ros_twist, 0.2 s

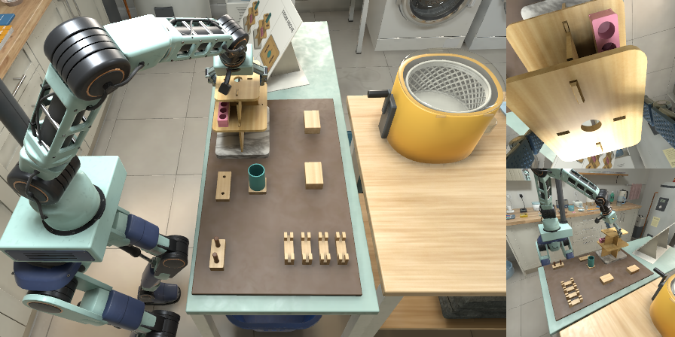R 412 395 227, -2 51 -86, -100 -2 1, 123. Base. Camera 515 -478 953, -6 61 -79, 100 3 -5

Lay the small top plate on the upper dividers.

twist: {linear: {x: 0.000, y: 0.001, z: -0.044}, angular: {x: 0.00, y: 0.00, z: 0.00}}
gripper: {position: 0.113}
cmd_vel: {linear: {x: 0.000, y: 0.000}, angular: {z: 0.00}}
